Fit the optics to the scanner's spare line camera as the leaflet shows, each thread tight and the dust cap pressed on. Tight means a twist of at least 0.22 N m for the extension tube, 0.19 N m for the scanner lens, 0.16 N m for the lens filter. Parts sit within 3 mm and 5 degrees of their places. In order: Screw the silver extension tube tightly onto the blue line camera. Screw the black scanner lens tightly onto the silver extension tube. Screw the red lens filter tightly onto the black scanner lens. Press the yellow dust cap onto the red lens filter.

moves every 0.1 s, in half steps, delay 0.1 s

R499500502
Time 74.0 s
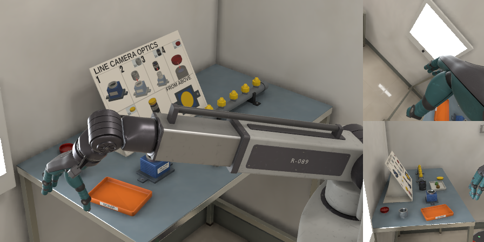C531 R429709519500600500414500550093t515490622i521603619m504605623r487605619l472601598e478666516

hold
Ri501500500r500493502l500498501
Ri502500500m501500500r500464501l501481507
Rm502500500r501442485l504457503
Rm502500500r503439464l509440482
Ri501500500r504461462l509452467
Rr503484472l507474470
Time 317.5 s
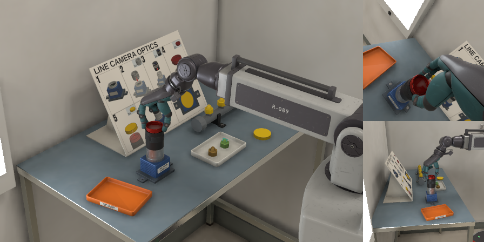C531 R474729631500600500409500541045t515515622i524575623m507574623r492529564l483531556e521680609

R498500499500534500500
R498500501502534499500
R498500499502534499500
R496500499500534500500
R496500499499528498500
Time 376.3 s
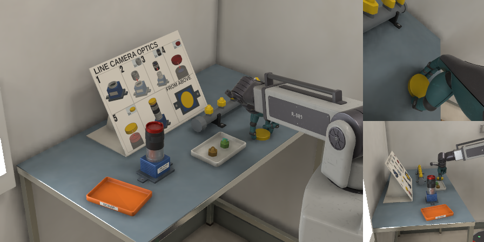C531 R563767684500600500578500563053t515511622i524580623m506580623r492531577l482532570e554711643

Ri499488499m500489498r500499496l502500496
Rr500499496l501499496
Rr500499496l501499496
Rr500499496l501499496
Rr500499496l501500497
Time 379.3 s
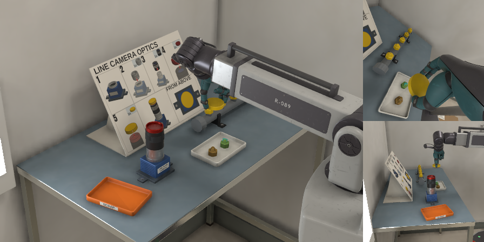C531 R518723657500600501578499562052t515513622i524580623m506579623r492529565l483531557e519676622

R435494464
R435494464
R435496465
R435496465
R435496465
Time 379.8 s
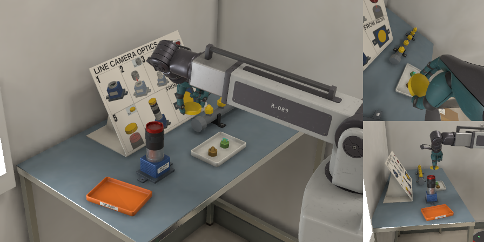C531 R500722647500600501578499562052t515513622i524580623m506579623r492529565l483531557e504674614

R437498465
R438500462
R438500462
R438500462
R446506469
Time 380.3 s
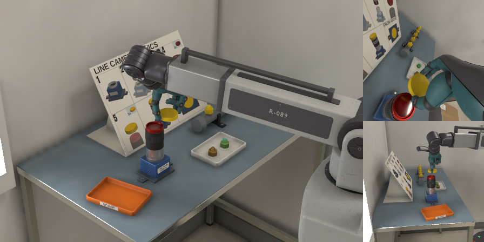C531 R483721636500600501578499562052t515513622i524580623m506579623r492529565l483531557e487673606

R457514478
R471516485
R483514490
R493508496
R498502501
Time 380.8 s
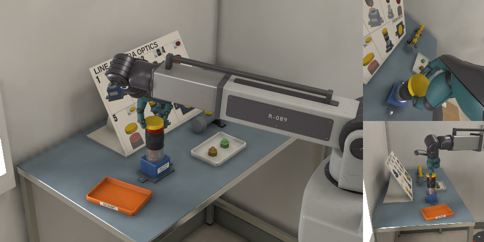C531 R474724630500600501578499562052t515513622i524580623m506579623r492529565l483531557e478676601

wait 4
R501500504
hold
hold
hold
R503500503
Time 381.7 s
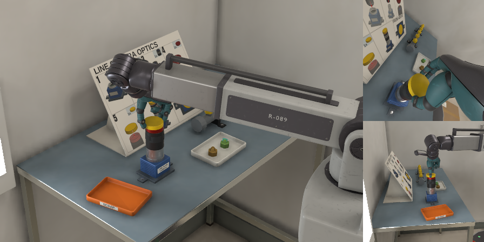C531 R474724630500600500578500563052t515513622i524580623m506579623r492529565l483531557e478676601

R505498503
R505498503
R503500503
R501502504
hold
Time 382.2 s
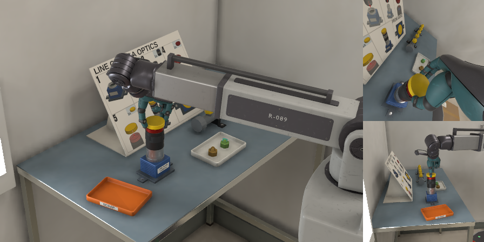C531 R475724631500600500578500562052t515513622i524580623m506579623r492529565l483531557e479676601

R501504502
R501504502
R499504502
R499506502
hold
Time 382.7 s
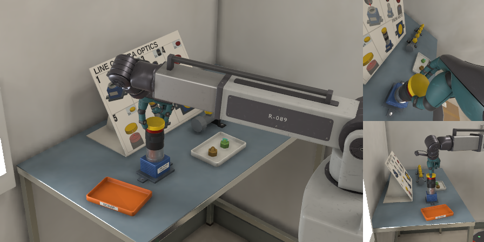C531 R475725631500600500578500562052t515513622i524580623m506579623r492529565l483531557e479677602

hold
R498502501
hold
R500502500
hold
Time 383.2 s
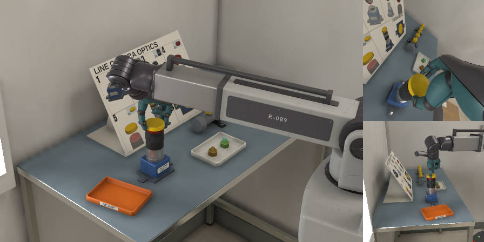C531 R475726630500600500578500562052t515513622i524580623m506579623r492529565l483531557e478677601

R501502502
R499504502
R499504502
R501504502
hold
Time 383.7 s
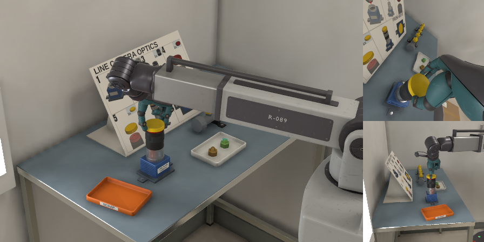C531 R475727630500600500578500563052t515513622i524580623m506579623r492529565l483531557e478678601

hold
R501504502t500522495i498487499m500487497r500500498
R501506502t501529492i498483498m500484496
R499506502t501530492i498482498m500483496
R499508502
hold
R501510502t502530492
hold
R499512502
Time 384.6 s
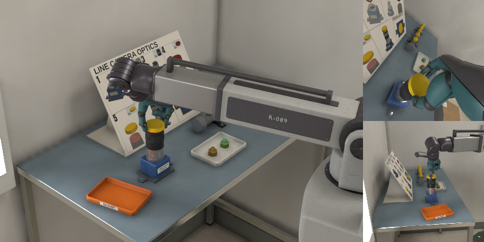C531 R475727630500600501578500562051t515513622i524579623m507579623r492529565l483531557e479678601

R499512502
hold
R499514502
hold
R501514502
R501516502
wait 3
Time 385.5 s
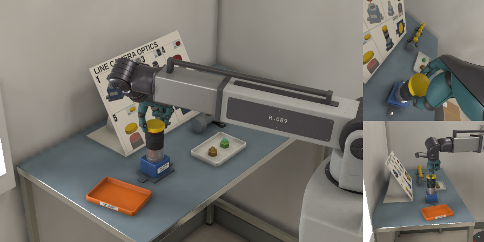C531 R475728631500600501578500562051t515513622i524579623m507579623r492529565l483531557e478679601

Rt503533491m499482496
R501516502t503535490i498482498m499481495
R501518502t503535489
Ri498481497
R499518502
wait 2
R499516502t502527493i498486499m500486497l501500500
R499514502t501520496i498489500m500489498
R501512502t501516497i499491500m501491499
Rt500512498i499492500m501492499
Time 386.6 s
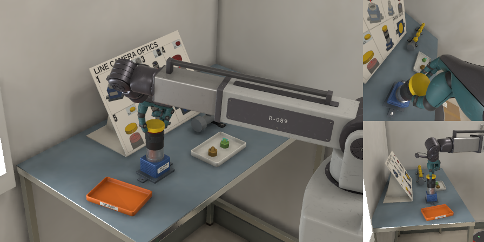C531 R475728630500600501578499562052t515513622i524580623m505580623r492529564l483531557e478679601

R501508502t500510498i499494499m501493499
R499506502t500508498i499495499m500494499
R499504502t500507499m500495500l500500501
Rt500506499i499495500r500501499l500500502
R501504502t500505499i499495500r499501500l501500503
Ri499496500m500495499r499501501l501500504
Rr499500502
Rt500505499r500500502l501500504
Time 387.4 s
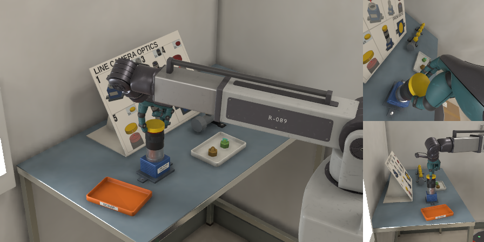C531 R475728630500600500578500563053t516512622i524581623m506580623r492529566l483531559e479679601

hold
R501502502t500504499i500496500r500500501
R500500500l500501502
hold
R501500502
R501498502l501500502
R501496502
R501496502
R501494502
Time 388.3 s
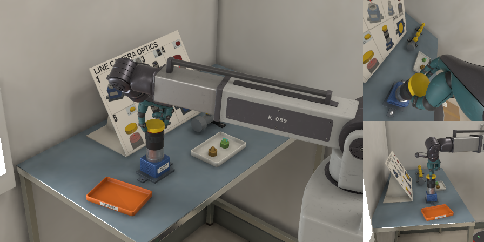C531 R475727630500600500578500563054t516512622i525581623m506581623r492529570l483531563e479678601

hold
R501494502
R501494502
hold
hold
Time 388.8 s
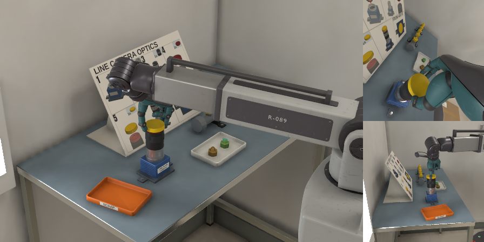C531 R475727630500600500578500563054t516512622i525581623m506580623r492529570l483531563e479678601

Rt500503499i499497500m500497499r500500499
Rt500501500i500499500m500499500r500500499l500500501
Rt500499500i500501500m500501500r500500499l500500499
Rr499500500l501500500
Rt500499500i500501500m500501500r499500500l501500500
Ri500501500m500501500r500500501l500500501
Rt500497500i500503500m500503500r501500500
Rt500494500i500507500m500507500r500500502l500501502
Rt500492500i499508500m500510500r500501503l500500504
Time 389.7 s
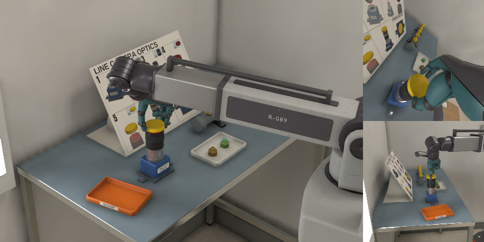C531 R475726630500600500578500562058t516510623i525583623m506583623r492529571l482531563e479678601

Ri499508499l500500505
Rm500505500r500501503l500501506
Rt499499500i500502500r499501503l500502504
R499498502r499501503l500501502
R499492502500498500500t500499500i500501500m500502500l500501502
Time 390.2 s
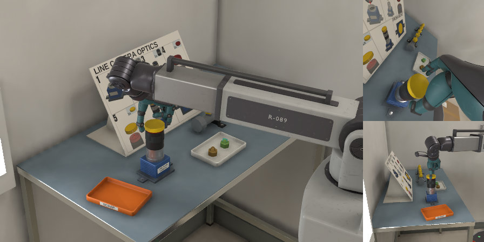C531 R475726630500600500578500563076t515502622i524593622m506593623r492531576l482532569e479678601

R501484502500496500500
R501472502500496500500t500497499i500503499m500504500
R501462502500494500500t500498500i500502500m500502500
R505454505500490500500t500495500i500505499m500504500
R513450509500486500500t500498500i500502500m500502500
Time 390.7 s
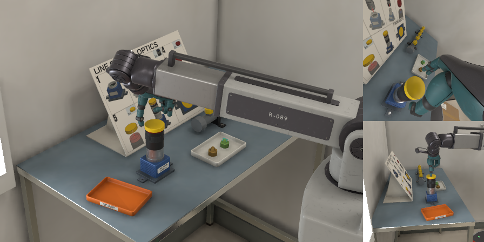C531 R475720630500600501576500565082t515499622i524595622m506596623r491532578l481532570e479672600

R524452514500486500500t500496500i500504499m500505500
R538458519500488500500m500503500
R545464523500488500500t500494500i500505499m500505500
R548472525499488498500t500498500i500502500m500502500
R550480526499490498500t500497500i500503499m500503500
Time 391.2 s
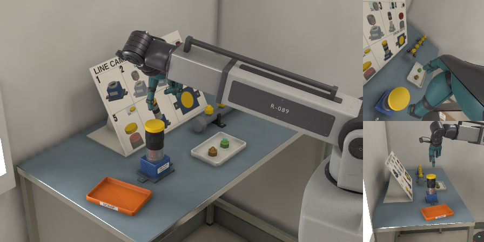C531 R483708634499600500567500574092t515493622i524600620m506601623r491532578l481532570e490662601

R551488528500492500500t500498500i500502499m500502500
R545490523500492500500
R538494519500494500500
R526498514502496499500
R520498511502496499500
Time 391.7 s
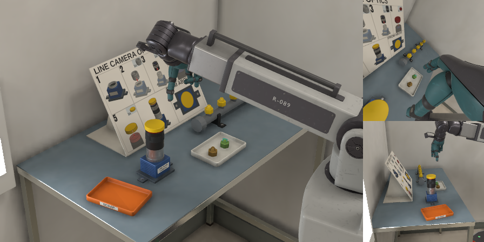C531 R496704640500600500560501580093t515490622i524603619m506604623r491532578l481532570e504659605

hold
hold
hold
hold
hold
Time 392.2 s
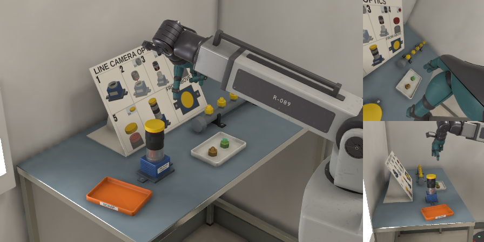C531 R498703641500600501559500581093t515490622i524603619m506604623r491532578l481532570e506659605

hold
hold
hold
hold
hold
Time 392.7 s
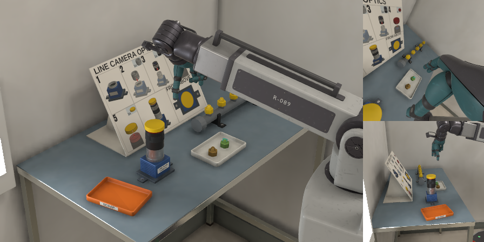C531 R498703641500600501559500581093t515490622i524603619m506604623r491532578l481532570e506659605

hold
hold
hold
hold
hold
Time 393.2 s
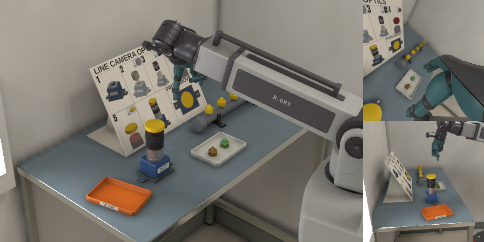C531 R498703641500600501559500581093t515490622i524603619m506604623r491532578l481532570e506659605

done
